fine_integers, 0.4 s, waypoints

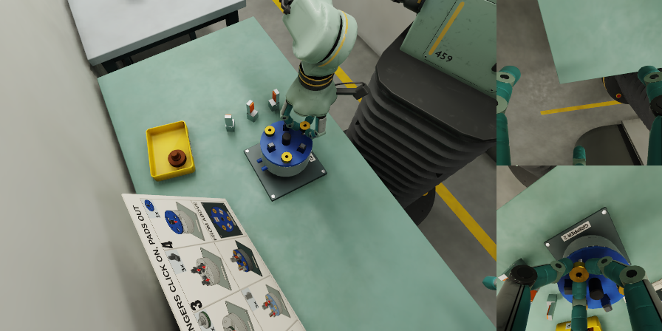R 406 -175 141, 0 0 -100, 98 17 0, 18, tips 0 -17 146, 14 8 146, -15 9 146. L 487 304 217, 0 0 -100, 0 -100 0, 142, tips 0 82 147, 71 -41 147, -71 -41 147. Base. Camera 731 3 689, -28 -34 -90, -68 73 -6
40623,-17511,14109,-20192,-24044,38,1797,0,-1694,14647,1422,845,14580,-1510,878,14639,48658,30399,21718,-31409,-16,30,14210,0,8201,14657,7110,-4104,14653,-7109,-4104,14653,0,0,0

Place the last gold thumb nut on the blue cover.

40838,-17408,13570,-20260,-24119,154,305,0,-599,14169,236,162,13986,-146,-25,13855,48658,30403,21724,-31405,-16,37,14210,0,8202,14656,7110,-4104,14653,-7109,-4104,14653,7,4,0
